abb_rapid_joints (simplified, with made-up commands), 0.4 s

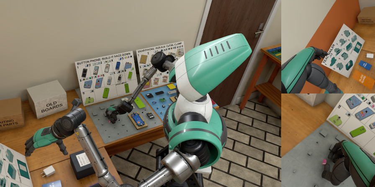R joints 58 64 -107 103 15 -61 130, 401 -345 827, 9 8 -99, 66 -75 0, 7, tips 18 31 106, 18 63 108, 7 43 74, -9 40 66, -21 39 60. L joints 63 41 -23 99 48 -106 24, 530 276 1293, 0 0 -100, -100 0 0, 96, tips 15 12 123, 21 -106 124, 4 -106 125, -13 -107 122, -28 -104 102. Torso joints 407. Base. Camera 237 854 2098, 0 -76 -64, -99 -9 11
T_ROB_R: MoveAbsJ [57.6,63.7,-107.2,103.0,14.8,-60.8,130.1], v10, fine, tool0;
T_ROB_R: g_MoveTo 7.1;
T_ROB_R: Set_thumb [17.7,30.9,106.2];
T_ROB_R: Set_index [17.7,63.0,107.9];
T_ROB_R: Set_middle [6.6,43.1,74.1];
T_ROB_R: Set_ring [-9.4,40.0,66.0];
T_ROB_R: Set_little [-21.3,39.1,59.7];
T_ROB_L: MoveAbsJ [62.8,41.0,-22.9,99.4,47.8,-105.8,24.4], v10, fine, tool0;
T_ROB_L: g_MoveTo 96.0;
T_ROB_L: Set_thumb [15.1,12.0,123.1];
T_ROB_L: Set_index [21.1,-105.7,124.2];
T_ROB_L: Set_middle [4.0,-106.2,125.3];
T_ROB_L: Set_ring [-12.5,-106.9,121.5];
T_ROB_L: Set_little [-28.1,-104.4,102.2];
Set_torso [407.3];
Set_base [0.0,0.0,0.0];

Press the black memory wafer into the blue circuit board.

T_ROB_R: MoveAbsJ [57.4,63.5,-107.1,102.2,14.8,-60.2,129.9], v10, fine, tool0;
T_ROB_R: g_MoveTo 7.0;
T_ROB_R: Set_thumb [17.7,30.6,106.9];
T_ROB_R: Set_index [17.6,63.0,107.8];
T_ROB_R: Set_middle [6.6,43.1,74.3];
T_ROB_R: Set_little [-21.1,39.1,59.8];
Set_base [0.0,0.2,0.0];
